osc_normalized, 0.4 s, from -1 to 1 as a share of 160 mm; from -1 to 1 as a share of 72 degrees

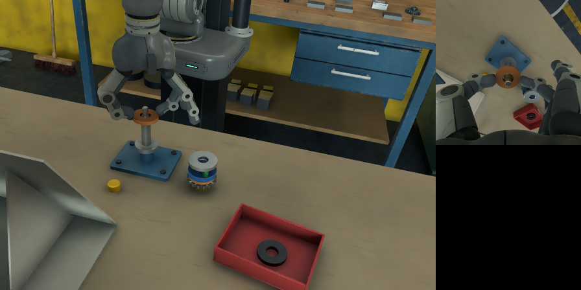R 528 141 122, 0 0 -100, -67 75 0, 44, tips 0 -35 158, 30 94 176, 0 32 161, -30 94 176. Camera 1144 482 565, -77 -23 -59, -34 94 8

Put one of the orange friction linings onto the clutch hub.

[-0.005, 0.006, -0.193, 0.000, 0.000, 0.000, 0.62, 0.000, 0.000, 0.000, 0.000, 0.000, 0.000, 0.000, 0.000, 0.000, 0.000, 0.000, 0.000]
